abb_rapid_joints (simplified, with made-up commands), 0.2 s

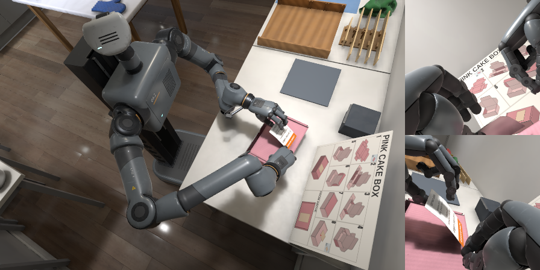R joints 59 68 -54 103 109 -42 -12, 612 -103 944, -4 35 -93, 61 75 26, 0, tips 17 44 122, 24 54 125, 6 48 123, -14 43 57. L joints 21 29 -45 120 -27 -54 60, 586 13 965, 68 -17 -71, -68 18 -71, 24, tips 17 -26 124, 25 -66 125, 6 -67 125, -13 -40 66. Torso joints 582. Base. Camera 563 -433 1768, -28 37 -89, 93 32 -17
T_ROB_R: MoveAbsJ [58.8,67.7,-54.2,103.1,108.7,-42.2,-11.8], v10, fine, tool0;
T_ROB_R: g_MoveTo 0.0;
T_ROB_R: Set_thumb [17.2,44.4,121.9];
T_ROB_R: Set_index [24.0,53.5,125.0];
T_ROB_R: Set_middle [5.6,48.4,123.1];
T_ROB_R: Set_ring [-13.6,42.9,56.6];
T_ROB_L: MoveAbsJ [21.5,29.3,-45.3,119.6,-26.9,-54.2,59.8], v10, fine, tool0;
T_ROB_L: g_MoveTo 24.3;
T_ROB_L: Set_thumb [16.5,-25.6,123.6];
T_ROB_L: Set_index [25.3,-66.3,124.8];
T_ROB_L: Set_middle [5.6,-66.5,124.5];
T_ROB_L: Set_ring [-13.1,-40.1,66.2];
Set_torso [582.0];
Set_base [0.0,0.0,0.0];

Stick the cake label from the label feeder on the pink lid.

T_ROB_R: MoveAbsJ [59.0,67.8,-54.2,103.2,108.7,-42.3,-11.6], v10, fine, tool0;
T_ROB_R: g_MoveTo 0.2;
T_ROB_R: Set_thumb [17.9,53.2,118.5];
T_ROB_R: Set_index [22.9,44.7,121.5];
T_ROB_R: Set_middle [5.6,45.0,121.3];
T_ROB_R: Set_ring [-13.5,43.0,56.6];
T_ROB_L: MoveAbsJ [22.7,26.0,-48.1,117.1,-30.0,-55.3,61.1], v150, fine, tool0;
T_ROB_L: g_MoveTo 23.7;
T_ROB_L: Set_thumb [16.2,-25.9,123.8];
T_ROB_L: Set_index [25.4,-66.0,124.8];
T_ROB_L: Set_middle [5.6,-66.7,124.6];
T_ROB_L: Set_ring [-13.3,-40.4,65.9];
Set_torso [580.3];
